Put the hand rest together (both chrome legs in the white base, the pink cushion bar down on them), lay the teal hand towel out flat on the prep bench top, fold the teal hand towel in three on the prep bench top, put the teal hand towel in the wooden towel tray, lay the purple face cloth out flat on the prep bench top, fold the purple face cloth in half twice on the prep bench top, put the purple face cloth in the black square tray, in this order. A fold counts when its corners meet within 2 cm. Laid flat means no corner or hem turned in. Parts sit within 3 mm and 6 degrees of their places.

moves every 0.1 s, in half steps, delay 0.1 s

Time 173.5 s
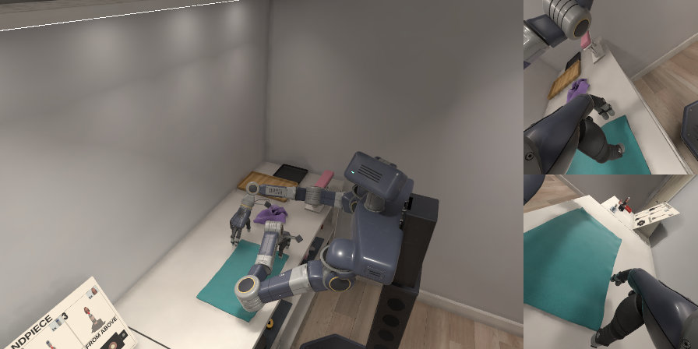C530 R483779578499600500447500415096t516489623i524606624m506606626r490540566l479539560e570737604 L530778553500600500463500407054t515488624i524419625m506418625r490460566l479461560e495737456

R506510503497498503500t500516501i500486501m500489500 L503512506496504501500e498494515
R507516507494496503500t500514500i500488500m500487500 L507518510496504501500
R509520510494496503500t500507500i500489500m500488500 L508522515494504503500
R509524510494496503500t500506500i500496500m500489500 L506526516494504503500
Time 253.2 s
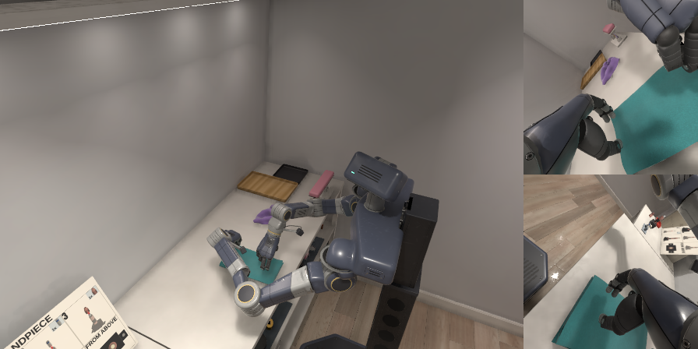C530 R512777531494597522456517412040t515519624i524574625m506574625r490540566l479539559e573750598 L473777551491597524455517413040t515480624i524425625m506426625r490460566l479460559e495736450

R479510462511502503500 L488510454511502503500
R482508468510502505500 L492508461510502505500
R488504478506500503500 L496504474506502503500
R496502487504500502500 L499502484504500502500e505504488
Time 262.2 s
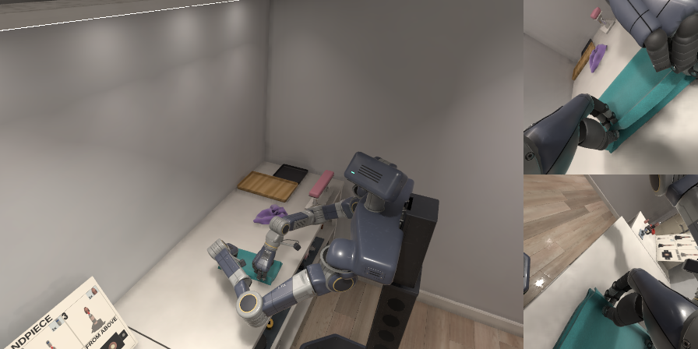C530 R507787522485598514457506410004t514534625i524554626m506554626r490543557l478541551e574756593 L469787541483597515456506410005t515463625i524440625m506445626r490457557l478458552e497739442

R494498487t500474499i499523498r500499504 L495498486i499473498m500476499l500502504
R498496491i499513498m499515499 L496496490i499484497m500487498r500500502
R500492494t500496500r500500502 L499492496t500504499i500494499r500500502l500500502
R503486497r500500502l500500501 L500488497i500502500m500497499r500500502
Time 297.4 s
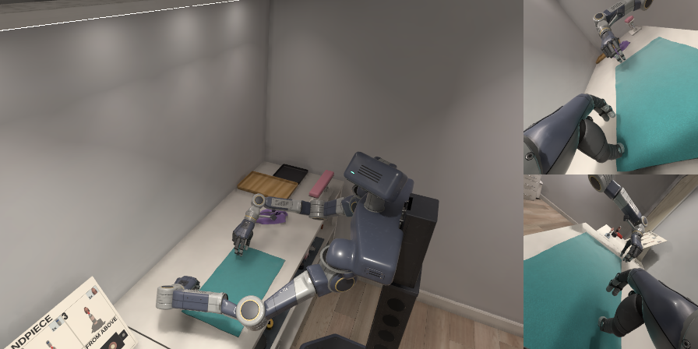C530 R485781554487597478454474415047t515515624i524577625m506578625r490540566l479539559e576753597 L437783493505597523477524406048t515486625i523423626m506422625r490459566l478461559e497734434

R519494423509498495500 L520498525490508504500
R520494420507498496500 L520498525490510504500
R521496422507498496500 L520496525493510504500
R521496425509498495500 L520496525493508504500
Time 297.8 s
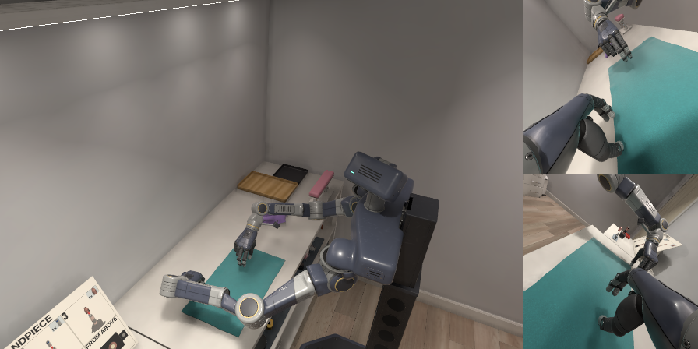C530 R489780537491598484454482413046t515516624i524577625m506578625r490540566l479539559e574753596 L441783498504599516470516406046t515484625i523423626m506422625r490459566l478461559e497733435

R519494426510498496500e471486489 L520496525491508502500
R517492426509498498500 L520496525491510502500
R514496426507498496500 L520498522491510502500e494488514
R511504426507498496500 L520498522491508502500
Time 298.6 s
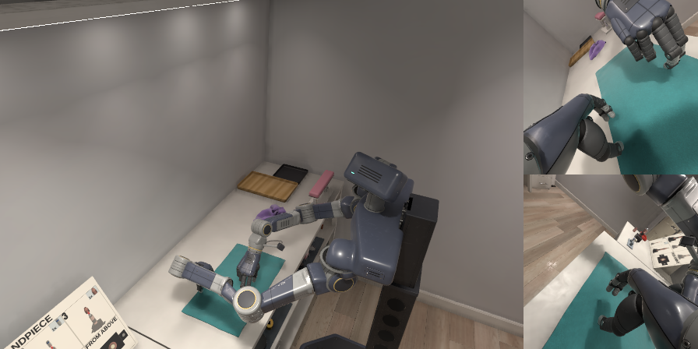C530 R494782504498600496455496411046t515516624i524577625m506578625r490540566l479539559e559748584 L448783508501600503457503410046t515484625i523423626m506422625r490459566l478461559e495731440

R503512438506500497500 L516510521497504503500
R504520448504500499500 L511514515
R502522463 L509514510
R499518484 L505510506
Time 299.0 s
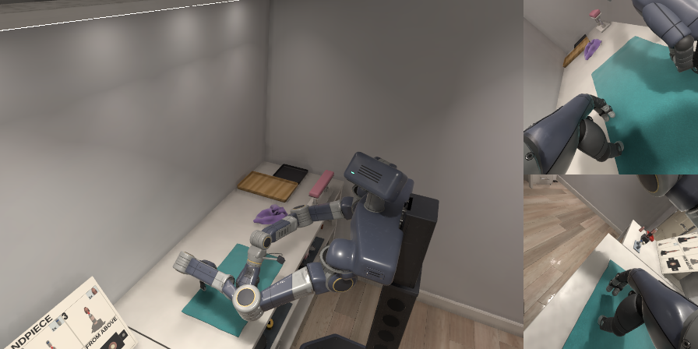C530 R494785491500600500455500411046t515516624i524577625m506578625r490540566l479539559e552745575 L450786512500600501454501411046t515484625i523423626m506422625r490459566l478461559e494731442

R500510497 L504504502
R503502500500500500500 L504500502
hold
hold
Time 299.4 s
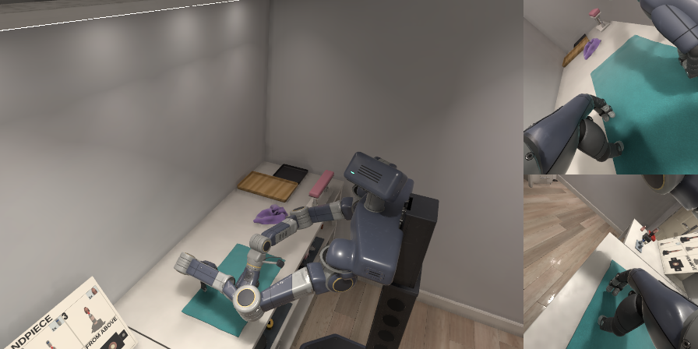C530 R494787489500600500455500411046t515516624i524577625m506578625r490540566l479539559e552746573 L451787512500600501455501411046t515484625i523423626m506422625r490459566l478461559e495732442

R501500501 L503500500
R503504503 L503502500
R506508503 L501506499
R507512505 L500512497
R505512506 L500512497
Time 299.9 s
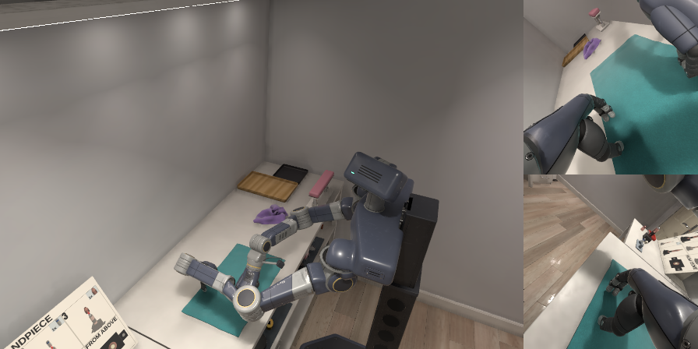C530 R494788490500600500455500411046t515516624i524577625m506578625r490540566l479539559e552747573 L450788512500600501455501411046t515484625i523423626m506422625r490459566l478461559e495733443

R505512506 L501510499
R504508504 L501508499
L501506499
hold
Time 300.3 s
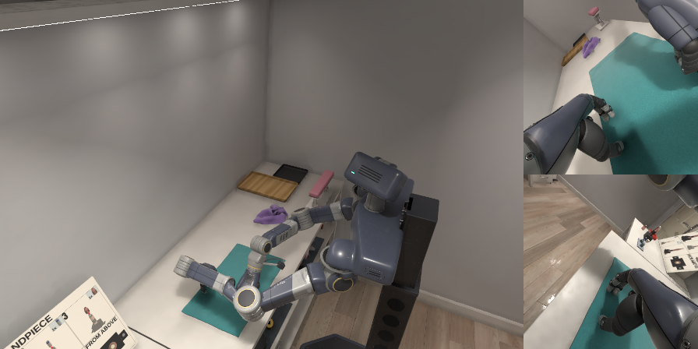C530 R495790490500600500455500411046t515517624i524577625m506578625r490540566l479539559e553748574 L450790512500600501454501411046t515484624i523423626m506422625r490459566l478461559e495733443

Rt500499500 Li501500500
hold
R504504502m500499500
Rt500503500i500496500m500496500 Lt500496500i500504500m500504500
Rt500504500 L503506500t500495500i500505500m500505500
Rt500504500i500496500m500496500 Li500505500
Rt500504500i500496500m500496500 Lt500495500i500506500m500505500
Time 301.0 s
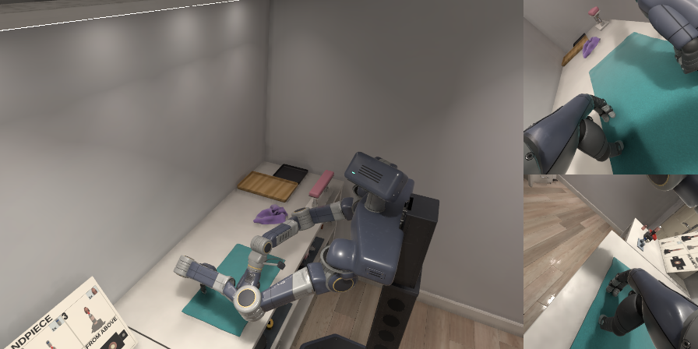C530 R495791490500600500455500411042t515518624i524575625m506575625r490540566l479539559e554748574 L450790512500600501455501411043t515483625i524425626m506425625r490459566l478461559e495734443

R501504501t500504500i500496500m500496500 Lt500495500i500506500m500505500
Rt500504500i500496500m500496500 Li500506500m500505500
Rt500504500i500496500m500496500 Lt500495500i500506500m500505500
Rt500505500i500496500m500496500 Lt500494500i500506500m500505500
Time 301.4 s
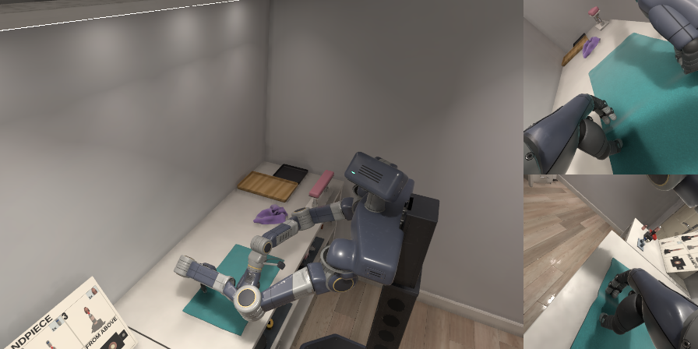C530 R495790491500600500455500411035t515521624i524571625m506571625r490540566l479539559e553748574 L450790512500600501455501411034t515479625i524431626m506430625r490459566l478461559e495734443

Rt500505500i500496500m500496500 Li500507499m500505500
Rt500505500i500495500m500496500 Lt500494499i500507499m500505500
Rt500505500i500495500m500496500 Lt500493499i500506499m500505500
Rt500506500i500495500m500496500 Li500505500m500504500
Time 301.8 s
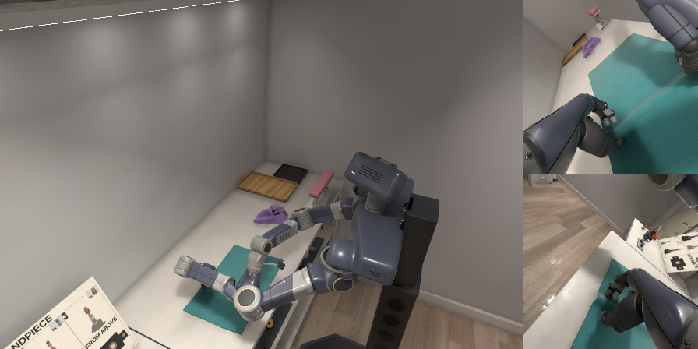C530 R495790491500600500455500411026t515525625i524567625m506567625r490540566l479539559e553748574 L450790512500600501455501411023t515475625i524438625m506436625r490459566l478461559e495733443

Rt500506500i500495500m500496500 Li500504500m500504500
Rt500506499i500495500m500496500 Lt500496500i500504500m500504500
Rt500506499i500495500m500496500 Lt500496500i500505500m500504500
Rt500506500i500495500m500496500 Lt500496500m500504500
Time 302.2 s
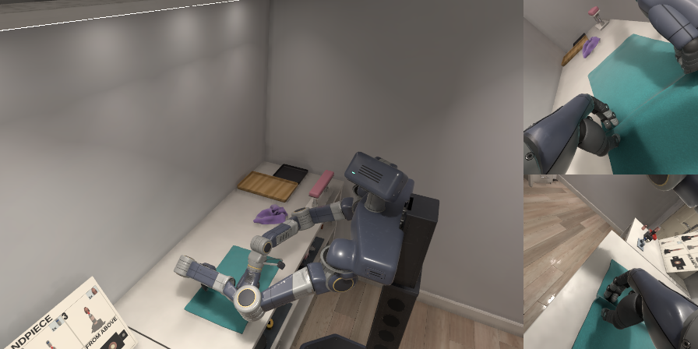C530 R495790491500600500455500411016t515531625i524561625m506562625r490540566l479539559e553748574 L450790512500600501455501411013t515470624i524443625m506441625r490459566l478461559e495734443

Ri500495500m500496500 Lt500495500i499505500m500504500
Rt501504500i500494500m500496500 Lt500495500i499505500m500504500
Rt501506500i500494500m500495500 Lt501494500i500505499m500505500
Rt501507499i500493499m500495500 Lt501493500i500506499m500505500
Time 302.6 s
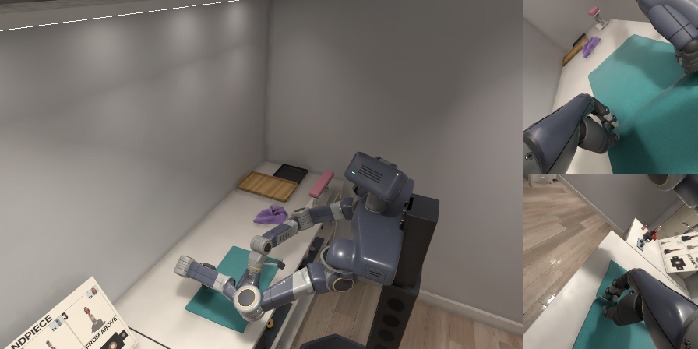C530 R495790491500600500455500411007t514535625i524556626m506558625r490540566l479539559e553748574 L450790512500600501455501411006t514467625i524448626m507445625r490459566l478461559e495733443

Rt500507499i499492498m500495500 Lt501497500m500505500
Rt500503499m500494500 Lt500497499m500506500
Ri499498499m500493499 L503508497499500499500t500491497i498502499m499503498
Rt500509498i498496499m500497498 Lt501486496i498504498m499504497r500500498l501500499
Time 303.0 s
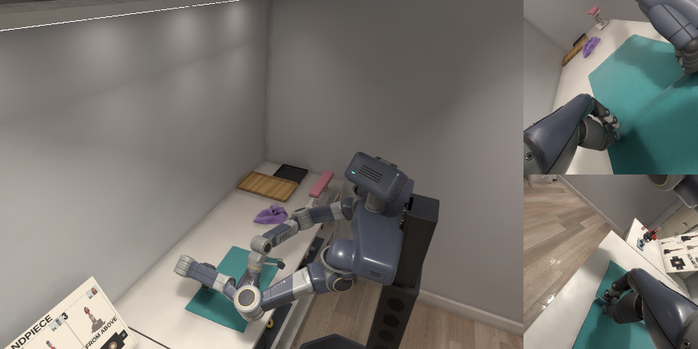C530 R495790491500600500455500411003t515535626i525552626m506554626r490540566l479539559e553748574 L450790512500600501455501411002t515467626i525451625m507449626r490459566l478461559e495733443

Rt501514496i498495498m499496497r500500498l500500499 Lt502482495i498506498m499505496r500500497l501500497
Rt501518494i498492497m499495496r500500497l501500497
Ri498492497 Lr500500497
Rr500500497l501501497 Lr500500497l500500498
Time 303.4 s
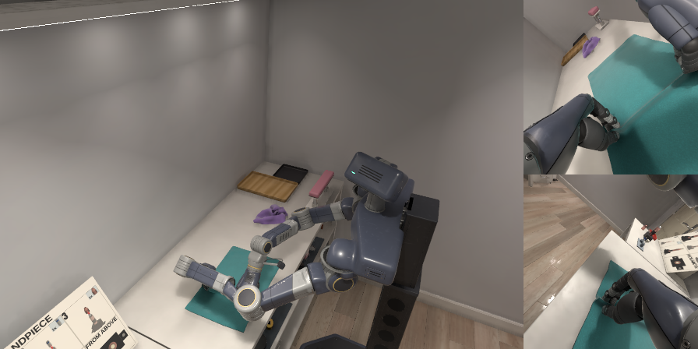C530 R495790491500600500455500411002t515536625i524552626m506554626r490540564l479539558e553748574 L450790512500600501455501411001t515465625i525450626m507448626r490459563l479460557e495733444

Rr500500497l501500497 Ll500500498
Lr500500497l500499498
R503502500r500500497l500500498 L503502500l500499498
R501496501l500500498 L504498502r500499497l500499498
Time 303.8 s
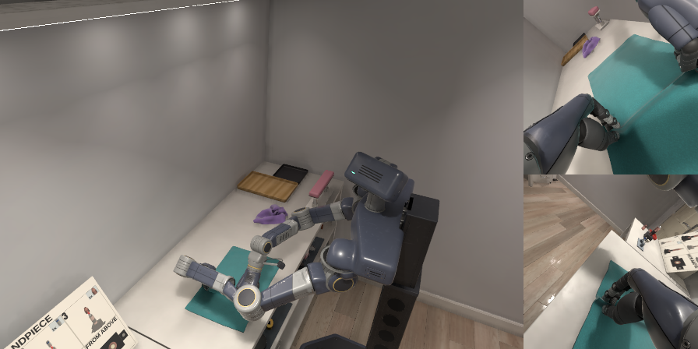C530 R495790491500600500455500411002t515536625i525552626m506554626r490540561l480539555e553748574 L450790512500600501455501411001t515465625i525451625m507448626r490460560l479460555e495733444

R503486503r500501497 L505486506l500499498
R506472503l500501498 L507472510r499499498l500499498e494482500
R510460508 L508460515r499499498
R514456512t502516495r500501499 L510456518
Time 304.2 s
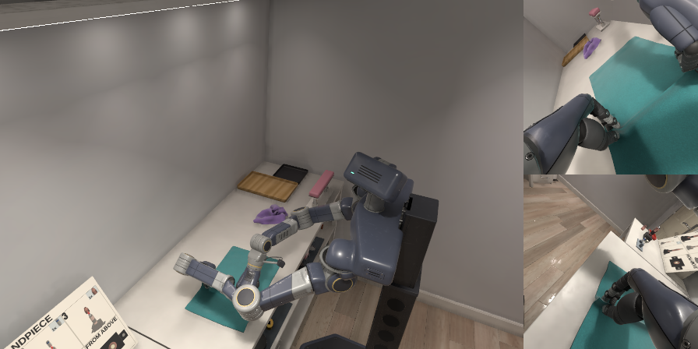C530 R495787491500600500455500411001t514536625i525551626m506554625r490541558l479540552e553747574 L450787513500600500455500411000t515465625i525451625m507448626r490459557l478459552e494732443

R513456515l500501499e498480518 L512456516m499507497r500499499l500500499
R513456518r499501499 L512456516
R512458519r499501499 L512456519
R512458522l500501500 L513458520r500499500
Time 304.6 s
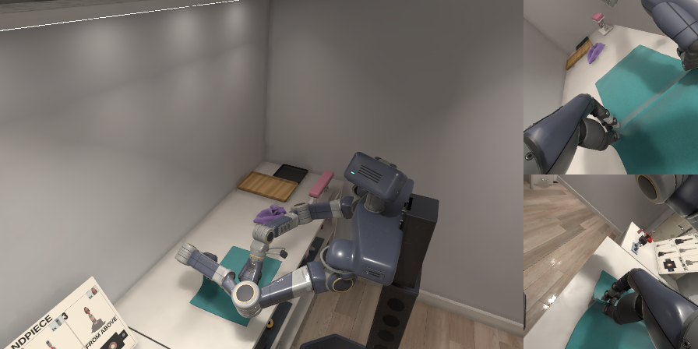C530 R497778494500600500455500411001t514537625i525552626m506554626r490542557l478541551e553744578 L452778516500600500455501411000t515465625i525451625m506448626r490458556l478458551e493728443

R514460525r500501499 L516464523
R514464530499500501500 L517468531499500501500
R517468533496500501500 L519470536
R519470536496500501500 L522472537499500501500e493480519
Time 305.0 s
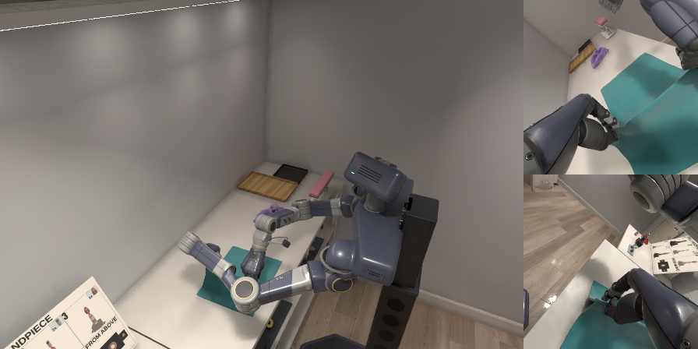C530 R499769500499600500455499411001t514537625i525552626m506554626r490543556l478542551e554741583 L455770522500600500455500411000t515465625i525451625m506448626r490457556l478458551e492724445

R519474536496500501500 L521474535499500501500
R518478538497500503500e524500532 L521474535499500501500
R519484539494500503500 L522478537497500503500
R519488542493500504500 L523482541496500501500
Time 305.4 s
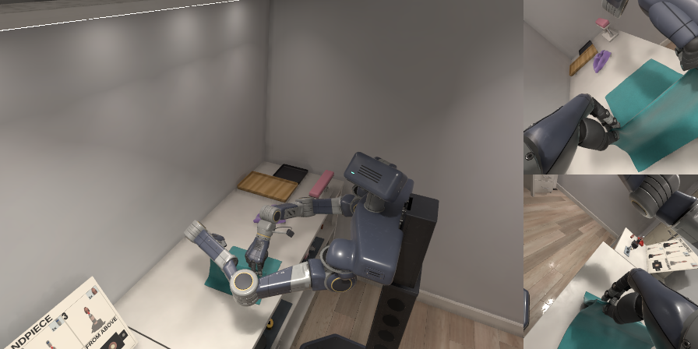C530 R503764508498600496455496411001t514537625i525552626m506554626r490543556l478542551e559742589 L459764530499600499455498411000t515465625i525451625m506448626r490457556l478458551e491721449

R522492542493500504500 L522490545496500501500
R522496542493500504500 L519496545497500503500
R522502542490500504500 L520502544496500504500
R523506544490500504500e554528524 L520504544496500504500
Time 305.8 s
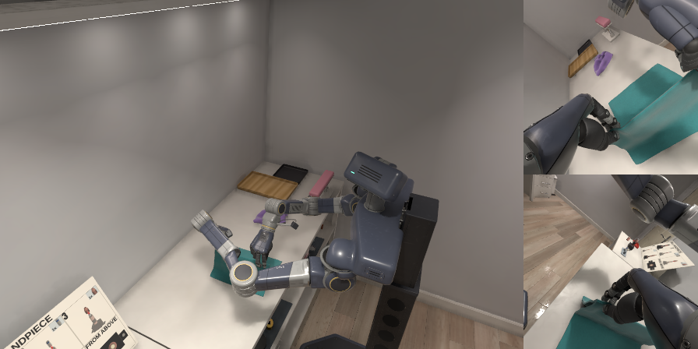C530 R507762517494599490455489411000t514538625i525552626m506554626r490543556l478542551e568747596 L463762539498600496455495411000t515465625i525451625m506449626r490457556l478458551e491719456

R525506545491500505500 L521506541496500504500
R523508544491500505500 L521508538496500501500e502492538
R523512541490500504500 L521512538496500501500
R522516539490500504500 L518514541496500504500
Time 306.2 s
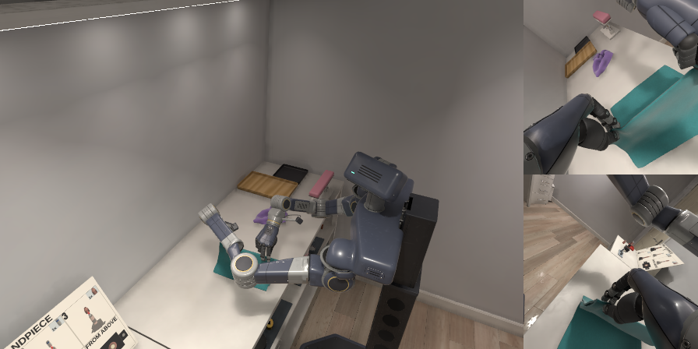C530 R512763526490598483456480413000t514538625i525552626m506554626r490543556l478542551e580754600 L467764548496600492455491411000t515465625i525451625m506449626r490457556l478458551e491717464

R519522536490498504500 L518520538496500504500
R517528533488498505500 L521524535494500503500
R517530533487500506500e560534483 L520526534493500504500
R517534533487500506500 L520528534494500505500
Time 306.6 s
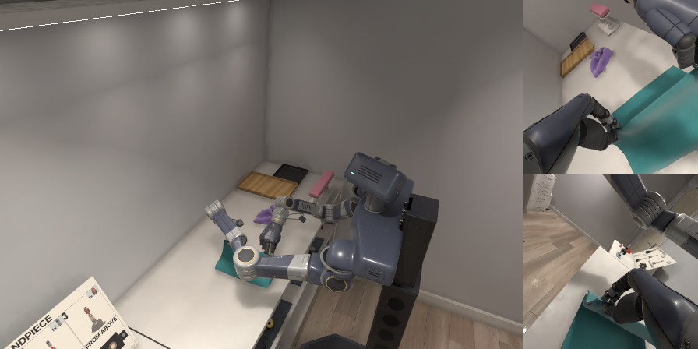C530 R515768534487596474457471414000t514538625i525552626m506554626r490543556l478542551e593762599 L471768557494599487455486412000t515465625i525451625m506449626r490457556l478458551e493718473

R517534531488500505500 L518532532494500505500
R517534528490500504500 L514534528496500504500
R516536523491500505500 L511536525497500503500
R513540520491500505500 L512540519497500503500
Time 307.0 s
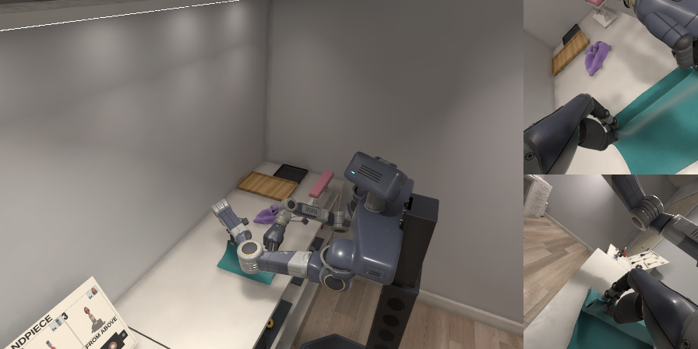C530 R519776541482592465458461418000t514538625i525552626m506554626r490543556l478542551e605769593 L475775564491598483456480413000t515465625i525451625m506449626r490457556l478458551e496719481

R512536519493500504500 L510536518497500503500
R508530517494500503500 L506530516497500503500
R505522512496500501500 L504522510497500503500
R505514506 L503514503
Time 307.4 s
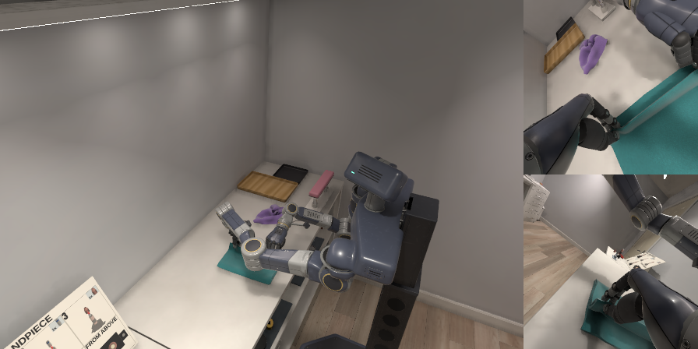C530 R521783546479589460460454421000t514538625i525552626m506554626r490543556l478542551e611774586 L476783568490597480456477413000t515465625i525451625m506449626r490457556l478458551e499722488

R504506502
R501500499500500500500
hold
L501498499
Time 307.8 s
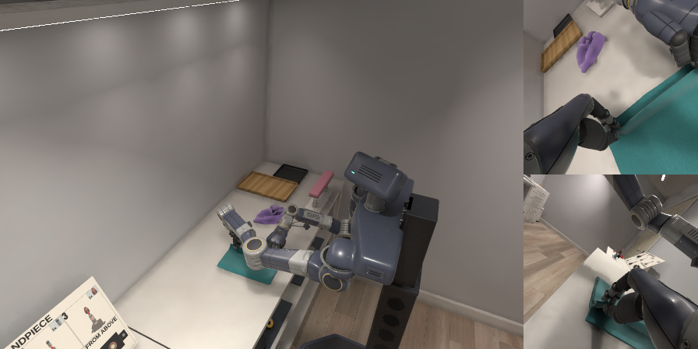C530 R521785547479588459460453421000t514538625i525552626m506554626r490543556l478542551e612775585 L477785569489597479456476413000t515465625i525451625m506449626r490457556l478458551e500723489

R501500499
hold
R503500500 L501500499
R504500504 L504500502
R505502506e504496507 L505502506
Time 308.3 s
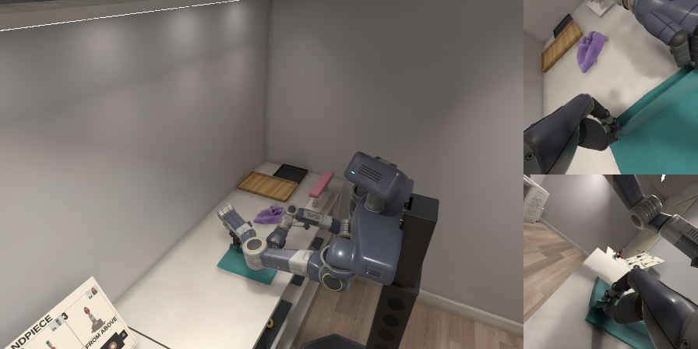C530 R521785547479589459460453421000t514538625i525552626m506554626r490543556l478542551e612775585 L477785569489597479456476413000t515465625i525451625m506449626r490457556l478458551e500723489

R505502506 L507502507
R505502506 L508502506
R504502504 L506502503
L504500502
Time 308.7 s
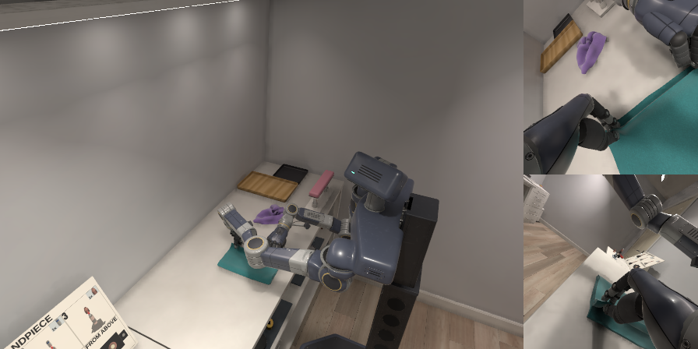C530 R522786549479588458460453421000t514538625i525552626m506554626r490543556l478542551e613774586 L478786571489597479456476413000t515465625i525451625m506449626r490457556l478458551e501723491

hold
R501500499
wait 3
R501498499
hold
R500498497 L502498496
hold
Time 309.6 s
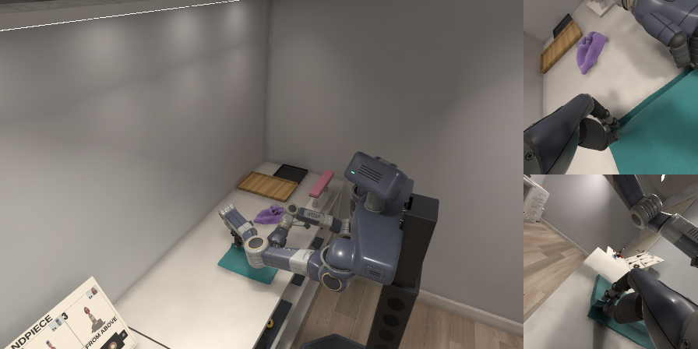C530 R522786549479588459460453421000t514538625i525552626m506554626r490543556l478542551e613774586 L478786572489597479456476413000t515465625i525451625m506449626r490457556l478458551e502723492

hold
L502500496499500499500
hold
hold
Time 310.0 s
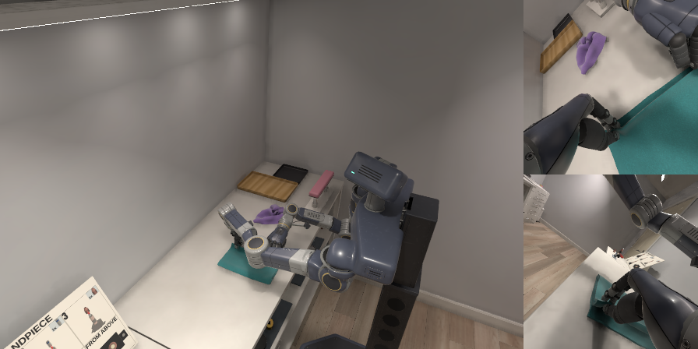C530 R522786549479588459460453421000t514538625i525552626m506554626r490543556l478542551e613774586 L478786571489597479456476413000t515465625i525451625m506449626r490457556l478458551e502723492

R503498500t502509497i498497498m500497498r500500501l501499501 L503496500t501489496i499501499m500502498r500501501l500500501
R504498502t501497499i500510501m500507499r500497503l501497503 L504498502t501501499i501490501m500491500r500503503l501502505
R504498504t501486500i500512499m500515500r500498506l501498507 L504498504t501511499i500480500m500482500r500502508l501503506
R507498507t501483500i500518500m500516500r500498508l500499505 L507498507t500513499i501479500m500481500r500501505l501502506
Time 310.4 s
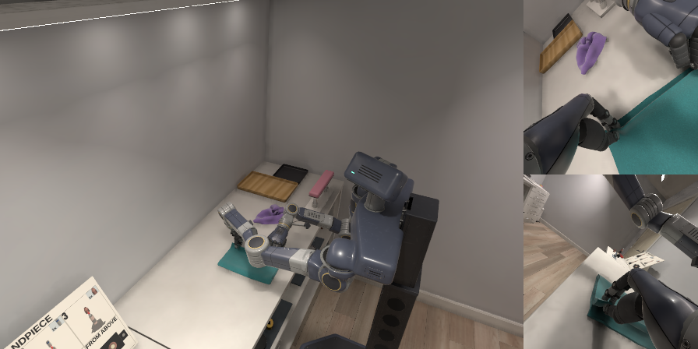C530 R522786550479589459460453421002t514538624i525555626m506556625r490542557l479541552e613774586 L478786572490597478456476413002t515465625i525449626m506447625r490458557l478459552e502723493

R508498512i499513499l500500503 L509496510t500512500i499485499r500500503
R511498515t500494500i499507500m500504500r500500504l500500502 L511496512t500505500m500495500r500500502l500500503
R512496516 L511496515
R511496515l500500502 L511498515r500500502
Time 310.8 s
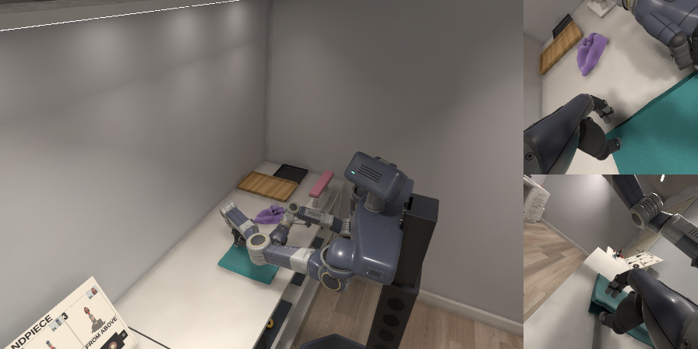C530 R524786552479588459460453421034t515522624i524571626m506572626r490540565l479540557e614774586 L480786574490597478456476413034t515478624i524429625m506428625r490459563l479461558e504723495

R509494513 L511494512r500500502
R505490512 L509486510i500501500
R504484507 L505482506e505484509
R504480504 L504482502
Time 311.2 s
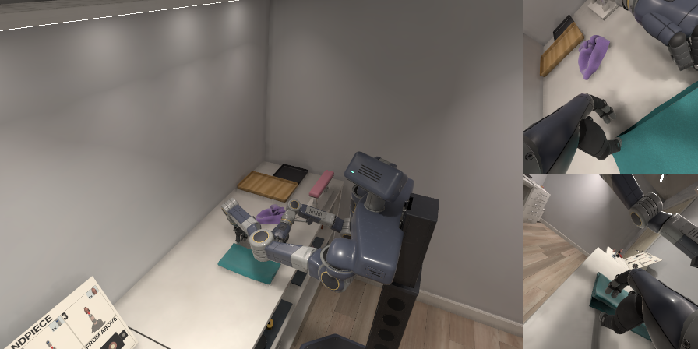C530 R525785556479588459460453421035t515522625i524571626m506572626r490540566l478540559e615774587 L481785578490597478456476413035t515478624i524428625m506428625r490460566l479461560e506722499

R504478502 L500480500
R503480500 L503482500
R503482500e498488510 L503484500
R501484501 L503484500
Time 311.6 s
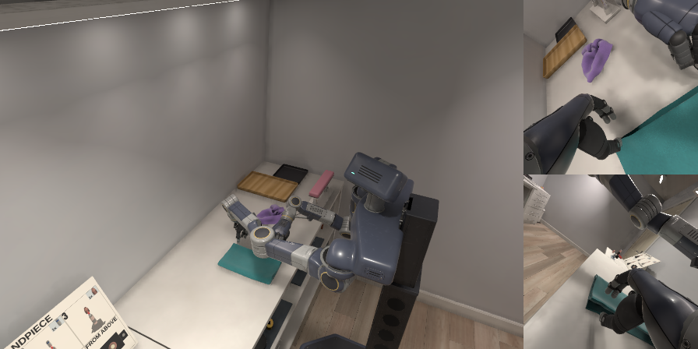C530 R526780557479589459460453421035t515522625i524571626m506572626r490540566l478540559e615773589 L482781579490597478456476414034t515478624i524429625m506428625r490460566l479461560e506719500

R501490501 L503486497
R503492500 L503490494
hold
hold
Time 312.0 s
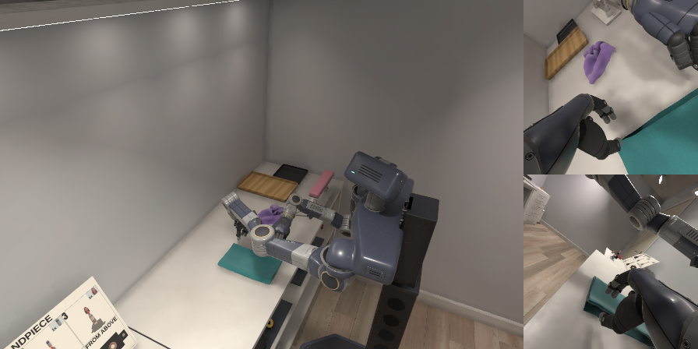C530 R526778558479588459460453421035t515522625i524571626m506572626r490540566l478540559e615772590 L482778579489597478456476413034t515478624i524429625m506428625r490459566l479461560e506717500

hold
L503498497
hold
R500500497
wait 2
R500500494503500500500 L499498493
R502500493506500497500 L496498490
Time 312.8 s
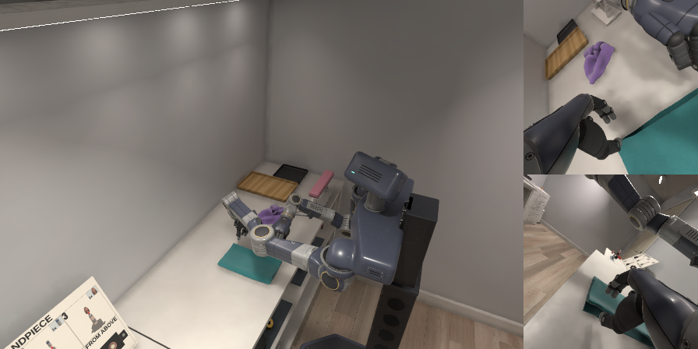C530 R526778558479589459460454421035t515522625i524571626m506572626r490540566l478540559e615772590 L482778579489597478456476414034t515478624i524429625m506428625r490459566l479461560e506717500

R503502492513500494500 L492500485503500500500
R502504490519500491500 L490502480504500499500
R502502487523500490500 L484504477504500499500
R502504487526500487500 L483504475504500499500
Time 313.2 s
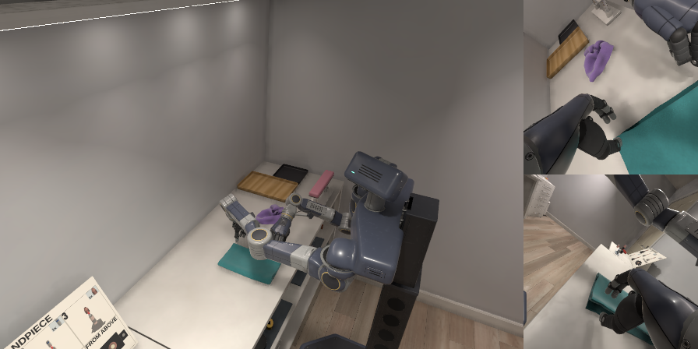C530 R526779557484594469458465417035t515522625i524571626m506572626r490540566l478540559e614770593 L480779576490597480456478413034t515478624i524429625m506428625r490459566l479461560e504718497

R502506487528500486500 L483504475503500497500
R502506487528500486500e471468534 L486504475503500497500
R503506489526500487500 L487506477506500497500
R503508489525500489500 L487510477
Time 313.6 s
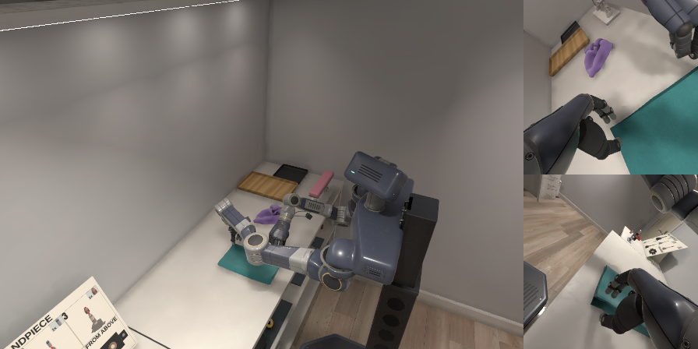C530 R527781555494599489455487411035t515522625i524571626m506572626r490540566l478540559e608764599 L476780572491598483455481413034t515478624i524429625m506428625r490459566l479461560e501720492

R503518489517500492500 L491516481
R503526492509500495500 L496522487501500499500
R504526496 L502526493
R504524499 L503524497
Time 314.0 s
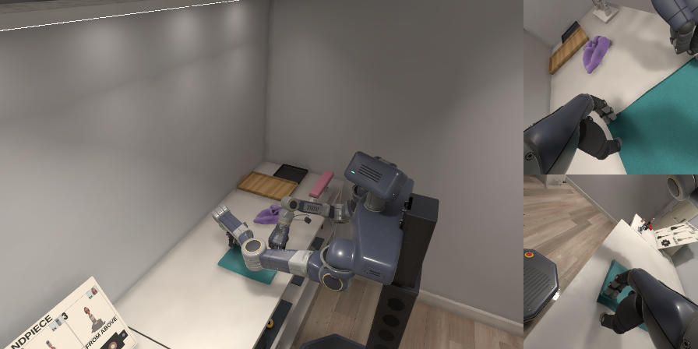C530 R528785554500600500455500411035t515522625i524571626m506572626r490540566l478540559e604761602 L474784569493599485455483412034t515478624i524429625m506428625r490459566l479461560e499723488

R503518500 L501516499
R501510501 L501508499
L503504497
L502502496i500499500
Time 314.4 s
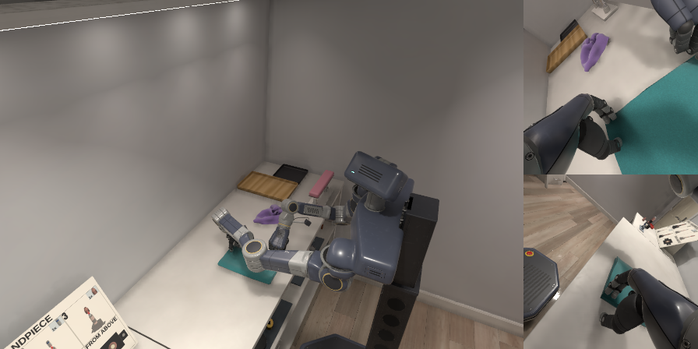C530 R528789554500600500455500411035t515522625i524571626m506572626r490540566l478540559e606763600 L474788569493599485455483412034t515478624i524429625m506429625r490459566l479461560e500725488

hold
hold
R499498499i500500499 L500496497
R499492499 L502492496
R497486497 L502484496503500500500
